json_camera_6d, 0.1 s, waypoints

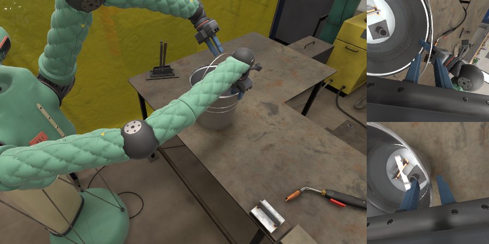R 245 -127 1035, 9 54 84, 56 67 -49, 34. L 155 -315 1011, 54 83 16, 50 -16 -85, 26. Camera 1824, -2 -70 -72
{"right": {"position": [0.245, -0.127, 1.035], "rotation": [0.822, -0.515, 0.243, 0.563, 0.668, -0.487], "gripper": 0.034}, "left": {"position": [0.155, -0.315, 1.011], "rotation": [0.677, -0.536, 0.504, 0.503, -0.164, -0.849], "gripper": 0.026}}

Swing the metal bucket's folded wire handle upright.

{"right": {"position": [0.244, -0.155, 0.990], "rotation": [0.827, -0.506, 0.246, 0.559, 0.691, -0.458], "gripper": 0.034}, "left": {"position": [0.118, -0.363, 1.010], "rotation": [0.702, -0.530, 0.476, 0.478, -0.145, -0.866], "gripper": 0.026}}
